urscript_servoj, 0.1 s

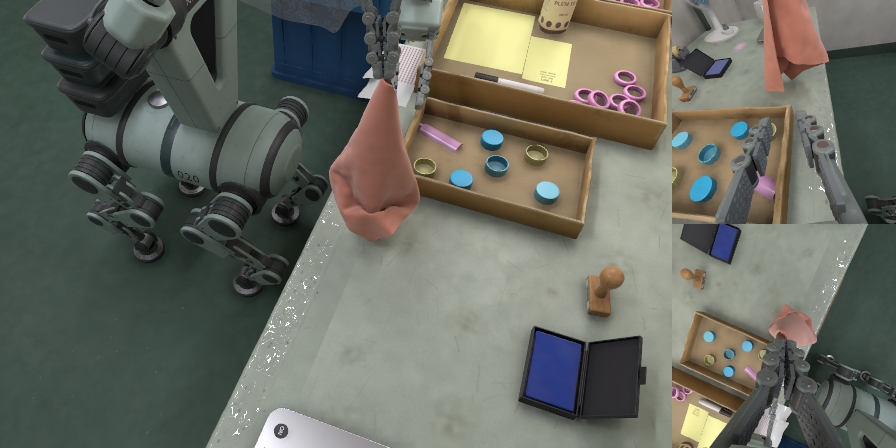R joints 145 -23 116 62 43 97 43, 577 -314 1052, 18 -18 -97, -97 -19 -15, 0. L joints 118 27 -110 97 -34 24 -37, 576 -144 863, 18 -85 -49, -98 -21 0, 32. Torso joints 125. Camera 724 -878 1500, -21 56 -80, 94 35 0
servoj([2.5275, -0.3964, 2.0309, 1.0862, 0.7495, 1.6993, 0.7510]) # right
rq_move(255) # right
servoj([2.0570, 0.4750, -1.9232, 1.6916, -0.5971, 0.4262, -0.6409]) # left
rq_move(185) # left
set_torso([0.125])

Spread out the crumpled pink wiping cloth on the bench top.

sync()
